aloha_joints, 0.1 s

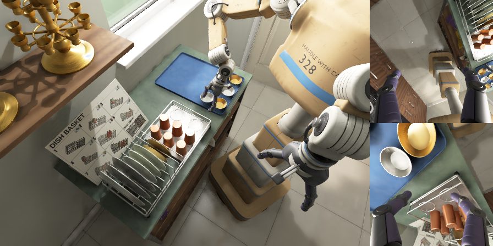R joints 40 62 -88 121 -46 -55 54, 266 -344 953, 30 -8 -95, 29 96 2, 82, tips 0 -50 146, 0 49 147. L joints 130 6 -120 71 -82 45 -123, 440 172 1338, 0 0 -100, 0 -100 0, 126, tips 0 75 146, 0 -74 147. Torso joints 733. Base. Camera 728 179 1848, -28 -45 -85, -86 52 1
[2.270, 0.109, -2.102, 1.233, -1.433, 0.792, -2.154, 1.00, 0.000, 0.075, 0.146, 0.000, -0.074, 0.147, 0.706, 1.078, -1.544, 2.108, -0.796, -0.964, 0.941, 0.65, 0.000, -0.050, 0.146, 0.000, 0.049, 0.147, 0.733, 0.000, 0.000, 0.000]

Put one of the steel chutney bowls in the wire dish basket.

[2.270, 0.109, -2.103, 1.233, -1.432, 0.792, -2.155, 1.00, 0.000, 0.075, 0.146, 0.000, -0.074, 0.147, 0.625, 1.220, -1.565, 2.126, -0.627, -0.911, 0.855, 0.70, 0.000, -0.053, 0.146, 0.000, 0.052, 0.147, 0.733, 0.000, 0.000, 0.000]
